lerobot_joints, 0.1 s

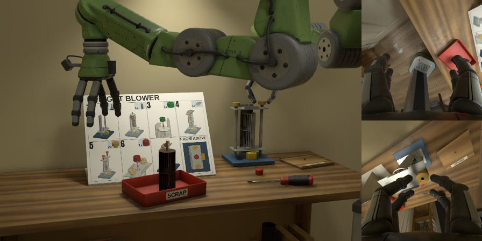R joints 31 26 62 15 128 142 -120, 531 -453 1084, -8 12 -99, -83 -56 0, 35, tips 19 -26 146, 18 25 146, -18 25 146, -18 -25 147. L joints 11 -8 91 32 116 152 -138, 516 279 1116, 0 0 -100, 45 -89 0, 126, tips 18 74 147, 18 -74 147, -18 -74 147, -18 74 147. Torso joints 841. Base. Camera -372 916 1298, 68 -71 -18, -72 -69 0
{"right_j1.pos": 31.3, "right_j2.pos": 26.0, "right_j3.pos": 61.5, "right_j4.pos": 14.7, "right_j5.pos": 128.5, "right_j6.pos": 141.8, "right_j7.pos": -119.7, "right_grip.pos": 28, "right_thumb_x.pos": 18.8, "right_thumb_y.pos": -26.0, "right_thumb_z.pos": 146.3, "right_index_x.pos": 18.4, "right_index_y.pos": 25.4, "right_index_z.pos": 146.3, "right_middle_x.pos": -18.4, "right_middle_y.pos": 25.1, "right_middle_z.pos": 146.5, "right_ring_x.pos": -18.4, "right_ring_y.pos": -25.4, "right_ring_z.pos": 146.6, "left_j1.pos": 10.9, "left_j2.pos": -7.9, "left_j3.pos": 90.5, "left_j4.pos": 31.9, "left_j5.pos": 116.5, "left_j6.pos": 152.3, "left_j7.pos": -138.0, "left_grip.pos": 100, "left_thumb_x.pos": 18.4, "left_thumb_y.pos": 74.0, "left_thumb_z.pos": 146.6, "left_index_x.pos": 18.4, "left_index_y.pos": -74.1, "left_index_z.pos": 146.5, "left_middle_x.pos": -18.4, "left_middle_y.pos": -74.1, "left_middle_z.pos": 146.5, "left_ring_x.pos": -18.4, "left_ring_y.pos": 74.1, "left_ring_z.pos": 146.5, "t1.pos": 841.0, "forward.pos": 0.0, "left.pos": 0.0, "turn_left.pos": 0.0}

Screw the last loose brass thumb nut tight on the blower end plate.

{"right_j1.pos": 30.4, "right_j2.pos": 26.8, "right_j3.pos": 61.0, "right_j4.pos": 13.5, "right_j5.pos": 124.5, "right_j6.pos": 141.7, "right_j7.pos": -147.2, "right_grip.pos": 28, "right_thumb_x.pos": 18.8, "right_thumb_y.pos": -25.9, "right_thumb_z.pos": 146.3, "right_index_x.pos": 18.4, "right_index_y.pos": 25.9, "right_index_z.pos": 146.4, "right_middle_x.pos": -18.4, "right_middle_y.pos": 25.3, "right_middle_z.pos": 146.2, "right_ring_x.pos": -18.4, "right_ring_y.pos": -25.4, "right_ring_z.pos": 146.7, "left_j1.pos": 10.9, "left_j2.pos": -8.0, "left_j3.pos": 90.4, "left_j4.pos": 32.0, "left_j5.pos": 116.5, "left_j6.pos": 152.2, "left_j7.pos": -137.9, "left_grip.pos": 100, "left_thumb_x.pos": 18.4, "left_thumb_y.pos": 74.0, "left_thumb_z.pos": 146.6, "left_index_x.pos": 18.4, "left_index_y.pos": -74.1, "left_index_z.pos": 146.5, "left_middle_x.pos": -18.4, "left_middle_y.pos": -74.1, "left_middle_z.pos": 146.5, "left_ring_x.pos": -18.4, "left_ring_y.pos": 74.1, "left_ring_z.pos": 146.5, "t1.pos": 842.1, "forward.pos": 0.1, "left.pos": 0.0, "turn_left.pos": 0.0}
